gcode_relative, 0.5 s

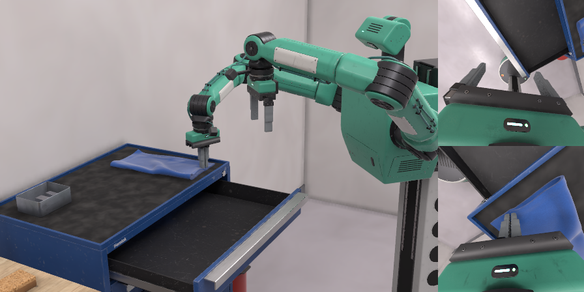R 641 -186 979, 0 0 -100, 94 34 0, 3. L 552 172 1225, 0 0 -100, 0 -100 0, 110. Camera 1049 1663 1702, -23 -92 -33, -97 25 -3

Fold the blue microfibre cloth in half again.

T1 G91 G1 X-5.7 Y-5.6 Z20.2 A0.0 B0.0 C0.0 S0.0
